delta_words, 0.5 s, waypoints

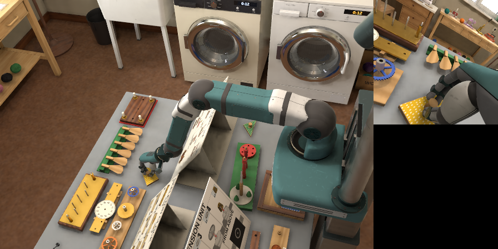R -306 1388 924, -15 98 -14, -83 -5 55, 12, tips 15 33 124, 23 60 125, 7 60 125. Base. Camera 2218, -8 76 65, 100 10 0

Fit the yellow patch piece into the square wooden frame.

R right 0 tipaway 0 close 12t500505499i500498499m500496499 B500500500
